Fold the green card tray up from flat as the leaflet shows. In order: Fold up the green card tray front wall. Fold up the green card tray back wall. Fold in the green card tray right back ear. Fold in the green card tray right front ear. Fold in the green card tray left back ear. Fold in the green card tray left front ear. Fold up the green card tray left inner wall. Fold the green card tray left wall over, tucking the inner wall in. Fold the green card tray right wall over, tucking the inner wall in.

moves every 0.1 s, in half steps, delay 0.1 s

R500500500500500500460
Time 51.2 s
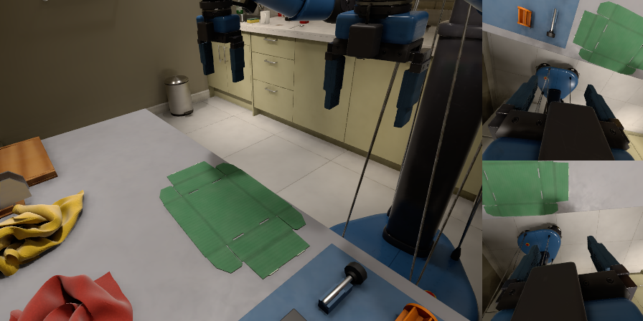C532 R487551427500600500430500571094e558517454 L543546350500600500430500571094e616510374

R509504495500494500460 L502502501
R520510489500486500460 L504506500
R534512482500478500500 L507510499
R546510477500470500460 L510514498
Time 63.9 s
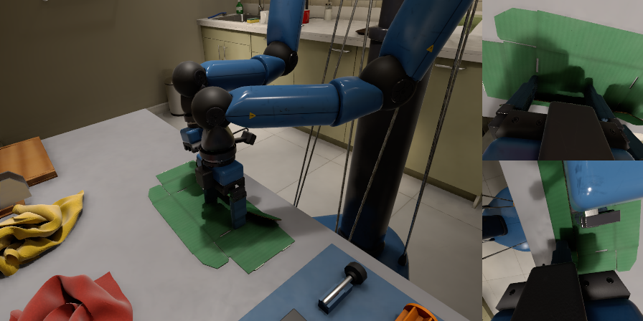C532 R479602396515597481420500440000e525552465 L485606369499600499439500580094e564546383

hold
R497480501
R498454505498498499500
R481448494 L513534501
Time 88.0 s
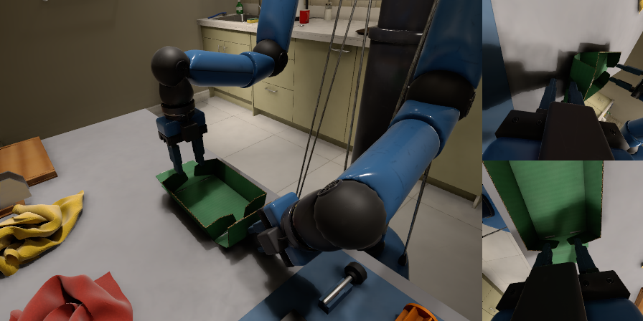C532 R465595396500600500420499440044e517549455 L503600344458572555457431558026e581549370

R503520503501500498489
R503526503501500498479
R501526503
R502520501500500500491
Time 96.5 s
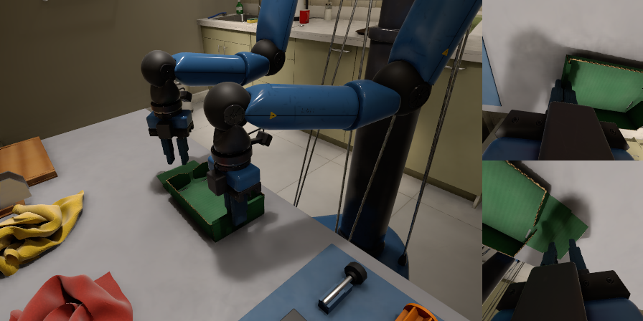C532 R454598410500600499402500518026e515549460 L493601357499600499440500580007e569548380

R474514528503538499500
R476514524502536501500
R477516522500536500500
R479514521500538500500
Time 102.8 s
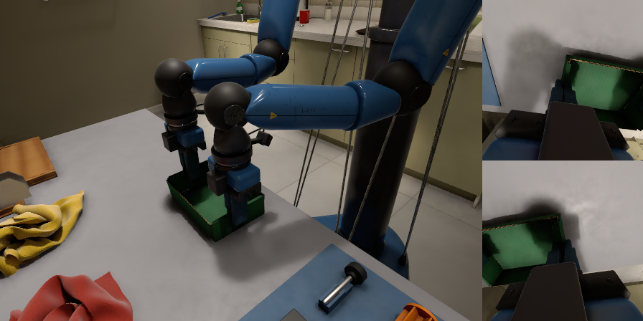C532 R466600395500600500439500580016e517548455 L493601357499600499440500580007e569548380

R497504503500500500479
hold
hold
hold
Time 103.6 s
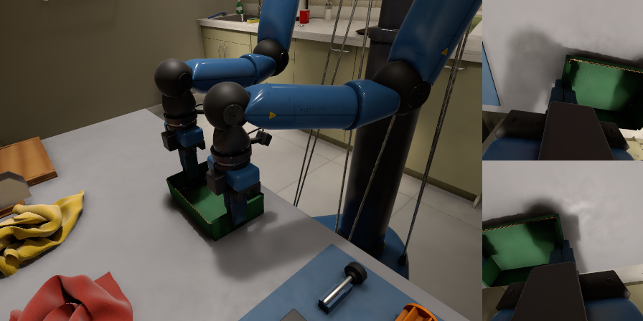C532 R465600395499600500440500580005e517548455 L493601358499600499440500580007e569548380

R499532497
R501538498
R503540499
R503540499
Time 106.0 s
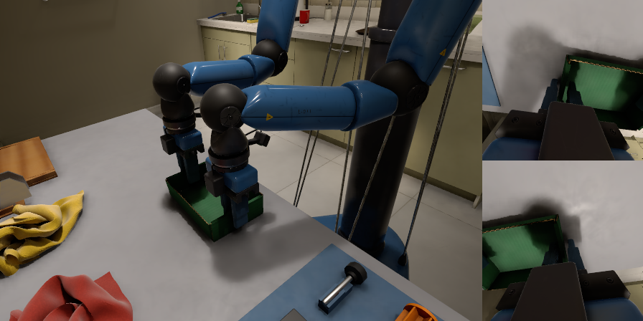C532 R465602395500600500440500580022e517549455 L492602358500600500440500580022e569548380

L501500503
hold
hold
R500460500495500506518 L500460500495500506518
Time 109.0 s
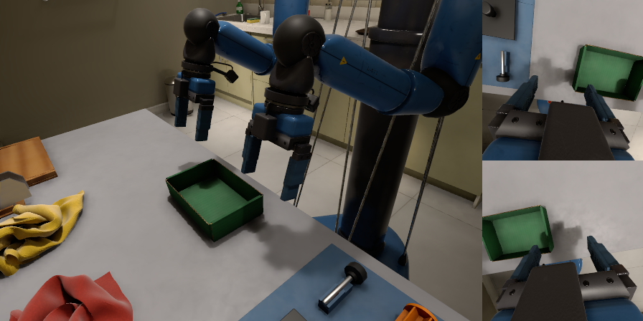C532 R465578409477596482440500580093e531553472 L507578354477596482439500579094e591553387

done
